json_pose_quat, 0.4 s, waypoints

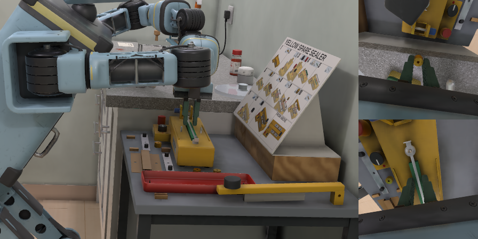R 462 71 82, 0 -2 -100, 100 -1 0, 18. L 457 239 157, 0 0 -100, -100 3 0, 19. Base. Camera 217 -1636 536, 12 96 -25, 99 -10 9
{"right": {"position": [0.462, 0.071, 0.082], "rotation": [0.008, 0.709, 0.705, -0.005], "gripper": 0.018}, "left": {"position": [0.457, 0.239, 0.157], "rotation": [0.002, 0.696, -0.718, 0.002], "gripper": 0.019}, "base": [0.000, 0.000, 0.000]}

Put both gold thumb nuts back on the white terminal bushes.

{"right": {"position": [0.462, 0.071, 0.086], "rotation": [0.004, 0.709, 0.705, 0.000], "gripper": 0.016}, "left": {"position": [0.457, 0.239, 0.161], "rotation": [-0.003, 0.696, -0.718, 0.004], "gripper": 0.014}}
